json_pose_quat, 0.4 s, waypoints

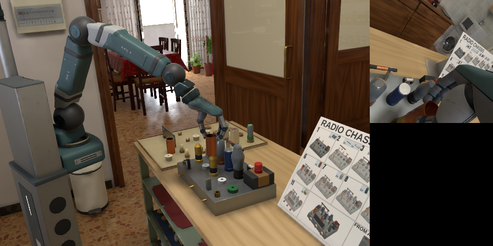R 315 -510 1014, -1 0 -100, 44 -90 0, 25, tips 15 24 124, 22 61 125, 4 67 125. Base. Camera -461 -1239 1422, 64 70 -32, 72 -69 -8
{"arm": {"position": [0.315, -0.510, 1.014], "rotation": [0.000, 0.974, 0.228, -0.008], "gripper": 0.025, "thumb": [0.015, 0.024, 0.124], "index": [0.022, 0.061, 0.125], "middle": [0.004, 0.067, 0.125]}, "base": [0.000, 0.000, 0.000]}

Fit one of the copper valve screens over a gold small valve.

{"arm": {"position": [0.317, -0.509, 1.006], "rotation": [-0.001, 0.972, 0.234, -0.011], "gripper": 0.010, "thumb": [0.016, 0.039, 0.121], "index": [0.021, 0.053, 0.123], "middle": [0.005, 0.060, 0.123]}}
